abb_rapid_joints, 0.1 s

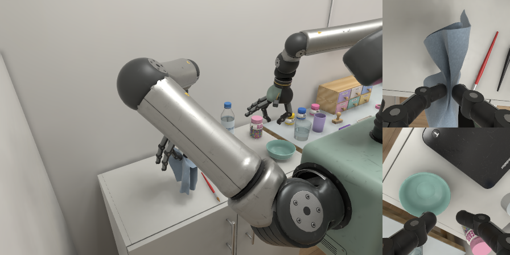R joints 135 33 -119 108 -73 27 121, 529 -175 994, 14 0 -99, 75 66 11, 21, tips 0 -20 145, 23 102 129, 0 19 146, -23 102 129. L joints 135 30 -132 99 -68 35 -116, 547 220 965, 0 -1 -100, 4 -100 1, 3, tips 0 15 145, 23 -78 145, 0 -6 146, -23 -78 145. Torso joints 608. Camera -175 542 1510, 78 -39 -49, -48 -88 -5
T_ROB_R: MoveAbsJ [135.0,32.7,-119.0,108.4,-73.0,26.7,120.9], vmax, fine, tool0;
T_ROB_R: g_MoveTo 20.9;
T_ROB_R: Set_thumb [0.0,-20.0,145.0];
T_ROB_R: Set_index [23.0,102.5,128.9];
T_ROB_R: Set_middle [0.0,18.5,146.1];
T_ROB_R: Set_ring [-23.0,102.4,129.0];
T_ROB_L: MoveAbsJ [135.4,30.2,-131.8,99.4,-68.0,35.1,-116.0], vmax, fine, tool0;
T_ROB_L: g_MoveTo 3.4;
T_ROB_L: Set_thumb [0.0,14.8,144.6];
T_ROB_L: Set_index [23.0,-77.9,145.3];
T_ROB_L: Set_middle [0.0,-6.2,146.4];
T_ROB_L: Set_ring [-23.0,-77.8,144.9];
Set_torso [607.5];

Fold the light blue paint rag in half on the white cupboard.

T_ROB_R: g_MoveTo 20.6;
T_ROB_R: Set_thumb [0.0,-19.6,144.9];
T_ROB_R: Set_index [23.0,102.5,128.8];
T_ROB_R: Set_middle [0.0,17.9,146.0];
T_ROB_R: Set_ring [-23.0,102.5,128.8];
T_ROB_L: g_MoveTo 0.0;
T_ROB_L: Set_thumb [0.0,6.4,141.3];
T_ROB_L: Set_index [23.0,-77.8,145.4];
T_ROB_L: Set_middle [0.0,6.9,140.3];
T_ROB_L: Set_ring [-23.0,-77.8,145.0];
